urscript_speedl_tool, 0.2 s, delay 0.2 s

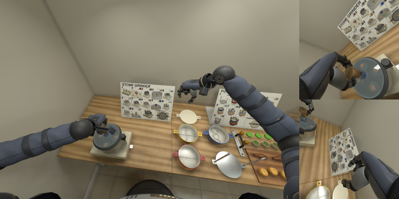R 191 451 405, 0 100 0, -72 0 69, 27, tips 14 18 124, 15 75 126, 6 44 74, -10 40 66, -22 40 60. L -262 568 291, -17 98 0, -3 0 -100, 35, tips 15 -20 124, 24 -71 125, 6 -71 126, -10 -43 56, -22 -42 51. Base. Head 0 49. Camera 827, 0 75 66, 100 0 0

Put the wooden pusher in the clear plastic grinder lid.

speedl(in_tool([0.000, 0.000, 0.000, 0.00, 0.00, 0.00]), a=5) # right
rq_move(183) # right
set_thumb([0.000, 0.000, 0.000]) # right
set_index([0.000, 0.000, 0.000]) # right
set_middle([0.000, 0.000, 0.000]) # right
set_ring([0.000, 0.000, 0.000]) # right
set_little([0.000, 0.000, 0.000]) # right
speedl(in_tool([0.004, 0.002, 0.022, 0.00, 0.00, 0.00]), a=5) # left
rq_move(200) # left
set_thumb([0.000, 0.000, 0.000]) # left
set_index([0.000, 0.000, 0.000]) # left
set_middle([0.000, 0.000, 0.000]) # left
set_ring([0.000, 0.000, 0.000]) # left
set_little([0.000, 0.000, 0.000]) # left
set_base([0.000, 0.000, 0.00])
set_head([0.00, 0.00])
